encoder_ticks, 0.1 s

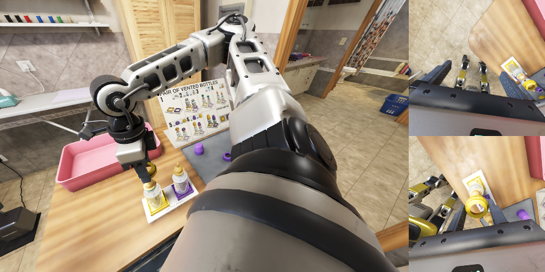R joints -51 124 54 131 -75 75 -159, 327 -211 203, 0 -1 -100, 70 -71 0, 50. L joints 113 22 -92 97 112 -94 76, 401 44 304, 0 0 -100, 0 -100 0, 110. Torso joints 481. Base. Head -63 39. Camera 79 -76 506, 35 -70 -62, -89 -45 0
1473,3462,2661,3537,1196,2906,244,50,3330,2300,1007,3154,3319,975,2909,110,481,0,0,2048,1332,2487

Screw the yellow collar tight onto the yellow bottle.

1456,3477,2657,3536,1178,2885,248,38,3330,2301,1007,3154,3319,975,2909,110,481,0,0,2048,1332,2487
